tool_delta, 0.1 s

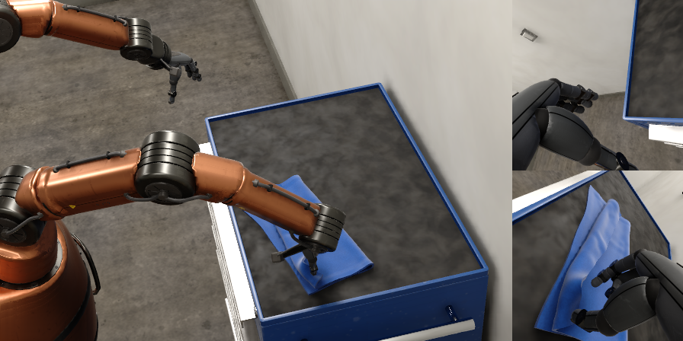R -13 1228 1161, 1 100 -1, -13 2 99, 21, tips 12 16 105, 13 63 105, 5 37 62, -9 34 55. L -274 1103 1612, 0 100 0, -55 0 -84, 81, tips 13 10 103, 18 -89 104, 3 -89 105, -11 -90 102. Camera 2238, -6 65 76, 100 10 0

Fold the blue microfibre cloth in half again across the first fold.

R501497480500501495507t500495500i500505500m500500500r500500500 L500500500
